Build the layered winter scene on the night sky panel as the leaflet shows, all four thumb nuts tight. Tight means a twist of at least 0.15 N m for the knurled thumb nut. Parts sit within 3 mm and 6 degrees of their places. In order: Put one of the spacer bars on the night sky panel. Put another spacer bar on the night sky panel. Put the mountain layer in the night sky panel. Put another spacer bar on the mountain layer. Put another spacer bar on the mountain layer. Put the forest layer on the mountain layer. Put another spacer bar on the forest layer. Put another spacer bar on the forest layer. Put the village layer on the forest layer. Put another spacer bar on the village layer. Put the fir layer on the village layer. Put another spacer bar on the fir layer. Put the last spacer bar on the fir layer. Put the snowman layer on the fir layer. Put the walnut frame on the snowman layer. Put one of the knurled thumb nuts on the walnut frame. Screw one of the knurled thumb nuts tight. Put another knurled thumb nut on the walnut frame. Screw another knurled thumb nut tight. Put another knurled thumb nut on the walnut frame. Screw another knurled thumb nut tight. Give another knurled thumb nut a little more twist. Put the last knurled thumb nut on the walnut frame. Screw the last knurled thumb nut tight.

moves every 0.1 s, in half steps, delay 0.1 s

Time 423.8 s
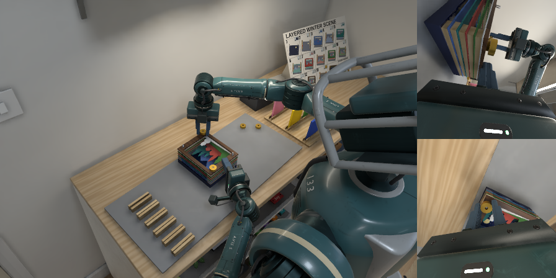C543 R501700470500600500598500479024e575645458 L520699436473505596498400505000e510709314

R500502500500606500500
R500502500500606502500
R500502500500606502500
R498502500500606500500
R498502500498604500500
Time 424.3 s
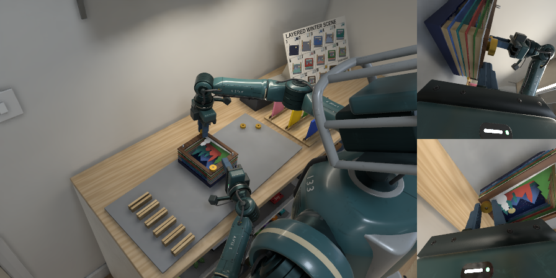C543 R500700470499600501535501406024e575645459 L520699436473505596498400505000e510709314

R498502500500604500500
R498502500500606500500
R498500500500606500500e500510498
R498500500500604500500
R498500500500604500500
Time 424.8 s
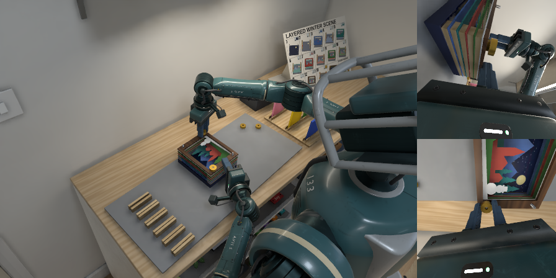C543 R500700470500600501439501420024e575647458 L520699436473505596498400505000e510709314

R498500500500606500500
R498500500500606500500
R498500500500604500500
R498502500500604500500
R498502500500604500500
